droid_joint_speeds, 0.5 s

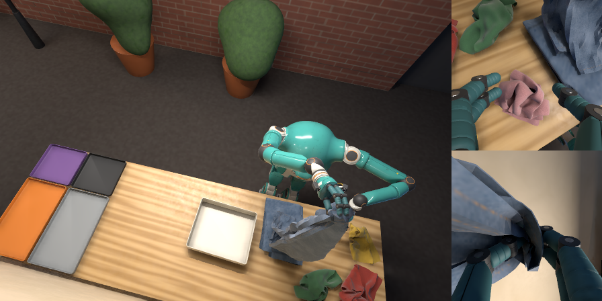R joints 130 43 -55 57 -146 39 -135, 612 -63 1718, 87 25 43, -44 0 90, 1, tips 0 -9 143, 12 9 148, -12 10 149. L joints 61 88 -51 136 -109 57 -50, 426 219 998, 49 -29 -82, -50 -87 0, 73, tips 0 46 145, 12 -44 147, -12 -44 146. Torso joints 483. Base. Camera 904 -411 2483, -48 -7 -87, -23 97 5

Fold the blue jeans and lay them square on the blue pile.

[0.16, 0.00, 0.00, -0.08, 0.00, -0.04, -0.06, 1.00, 0.000, 0.000, 0.000, 0.000, 0.000, 0.000, 0.000, 0.000, 0.000, 0.00, 0.00, 0.00, 0.00, 0.00, 0.00, 0.00, 0.42, 0.000, 0.000, 0.000, 0.000, 0.000, 0.000, 0.000, 0.000, 0.000, 0.000, 0.000, 0.000, 0.000]
